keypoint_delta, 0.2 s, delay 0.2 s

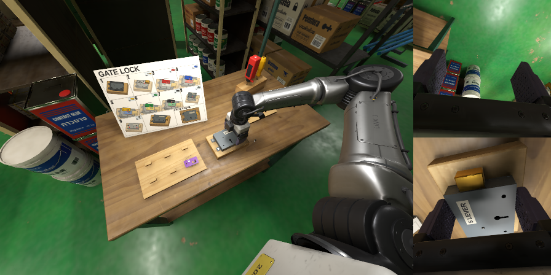R 124 518 346, 0 100 0, 45 0 -89, 87. L -328 137 -487, 0 100 0, -77 0 -64, 94. Base. Head -39 58. Camera 581, 0 85 53, 100 0 0

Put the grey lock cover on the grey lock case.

R500500500497500506503500494 L500500500 B500500500
